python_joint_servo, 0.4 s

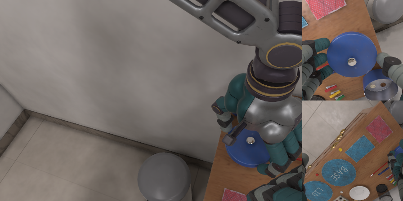R joints 1 32 4 96 -28 56 -70, 698 -219 291, 0 0 -100, 0 100 0, 202, tips 0 -119 232, 37 116 235, 0 116 235, -37 116 235. L joints 2 63 18 77 -47 53 -30, 798 50 88, 2 1 -100, -34 94 0, 114, tips 0 70 232, 37 -62 234, 0 -72 234, -37 -62 234. Torso joints 180. Camera 525 -163 714, 13 59 -80, 90 -40 -15
right.servo_j([0.013, 0.564, 0.077, 1.684, -0.481, 0.969, -1.228])
right.gripper.move(0.202)
right.move_thumb(0.000, -0.119, 0.232)
right.move_index(0.037, 0.116, 0.235)
right.move_middle(0.000, 0.116, 0.235)
right.move_ring(-0.037, 0.116, 0.235)
left.servo_j([0.030, 1.094, 0.306, 1.348, -0.819, 0.931, -0.530])
left.gripper.move(0.114)
left.move_thumb(0.000, 0.070, 0.232)
left.move_index(0.037, -0.062, 0.234)
left.move_middle(0.000, -0.072, 0.234)
left.move_ring(-0.037, -0.062, 0.234)
torso.move(0.180)

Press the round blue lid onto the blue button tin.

left.servo_j([0.083, 1.106, 0.311, 1.174, -0.755, 1.040, -0.500])
left.gripper.move(0.100)
left.move_thumb(0.000, 0.041, 0.228)
left.move_index(0.037, -0.049, 0.233)
left.move_middle(0.000, -0.050, 0.233)
left.move_ring(-0.037, -0.047, 0.232)
